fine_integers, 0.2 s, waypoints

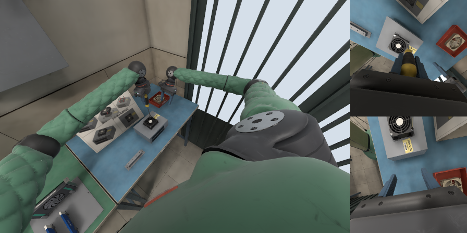R 679 -401 164, -11 41 -91, 96 28 1, 66. L 678 -249 255, 0 -1 -100, 58 -81 0, 29. Base. Head -38 50. Camera 125 -55 769, 50 -39 -77, -62 -79 0
67945,-40089,16381,-16574,-22223,-3857,6584,67819,-24936,25478,29837,9598,-114,2882,0,0,0,-6641,8716

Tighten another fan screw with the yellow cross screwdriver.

67959,-40077,16396,-16574,-22222,-3857,6584,67764,-25130,25214,31024,4448,22,0,-1,-9,-5,-6637,8716
